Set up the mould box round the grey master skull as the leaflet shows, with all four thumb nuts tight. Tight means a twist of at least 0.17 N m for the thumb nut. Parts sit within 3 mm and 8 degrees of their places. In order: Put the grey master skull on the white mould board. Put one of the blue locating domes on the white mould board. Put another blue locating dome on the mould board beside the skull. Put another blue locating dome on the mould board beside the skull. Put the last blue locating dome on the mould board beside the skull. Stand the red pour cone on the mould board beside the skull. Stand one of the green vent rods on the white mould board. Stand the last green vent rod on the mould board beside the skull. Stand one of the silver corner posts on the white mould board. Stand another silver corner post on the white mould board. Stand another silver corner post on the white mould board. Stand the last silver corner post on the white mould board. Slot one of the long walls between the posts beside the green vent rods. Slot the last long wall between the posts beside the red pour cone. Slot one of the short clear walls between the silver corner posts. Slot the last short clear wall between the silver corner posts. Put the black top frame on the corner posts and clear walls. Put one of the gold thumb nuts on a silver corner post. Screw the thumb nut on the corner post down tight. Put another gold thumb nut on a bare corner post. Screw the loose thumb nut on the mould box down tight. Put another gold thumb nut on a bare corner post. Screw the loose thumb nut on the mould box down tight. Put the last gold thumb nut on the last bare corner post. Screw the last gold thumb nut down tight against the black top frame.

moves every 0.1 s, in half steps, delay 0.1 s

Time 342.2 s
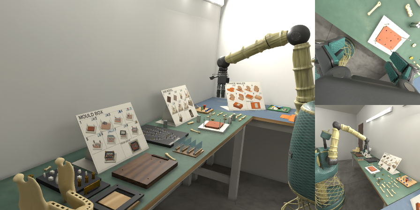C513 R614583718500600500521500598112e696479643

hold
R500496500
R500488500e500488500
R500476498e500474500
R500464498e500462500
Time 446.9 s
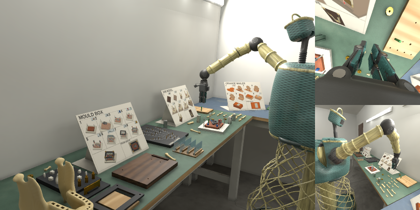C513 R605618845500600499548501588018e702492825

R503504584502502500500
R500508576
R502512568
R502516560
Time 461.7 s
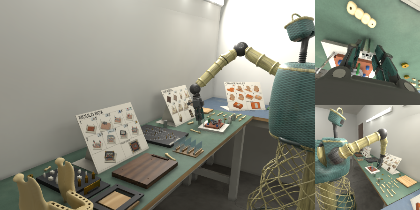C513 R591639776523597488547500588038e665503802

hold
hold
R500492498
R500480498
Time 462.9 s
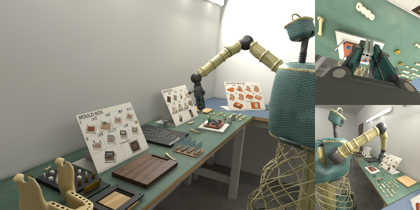C513 R592615777522597488547500588023e674489800

R554474512500496500500
R556488514498496500500e546480524
R552500512e538488524
R544506510500498498500e528490516
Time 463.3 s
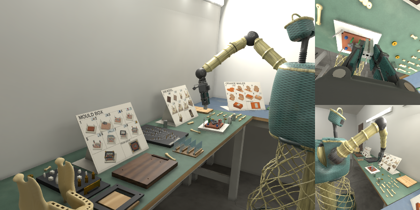C513 R603608779522597488545501589023e686481804

R534512508
R526516504
R516518502
R506518502
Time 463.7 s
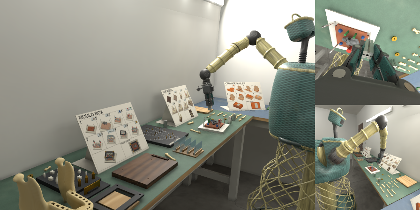C513 R611611780523597489544500590023e688480806

R500512500
hold
hold
hold
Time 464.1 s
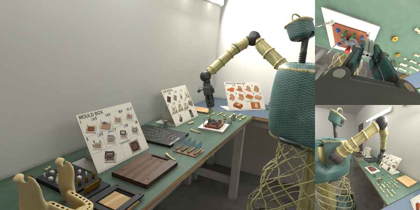C513 R611613781523597488544500590023e688481806

hold
R500500500
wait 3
R500502500500498500500
R500504500
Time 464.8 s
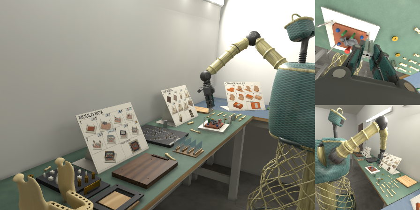C513 R611613781523597488544500590023e688481806

R500506500
R500506500
R500508498
R500508498
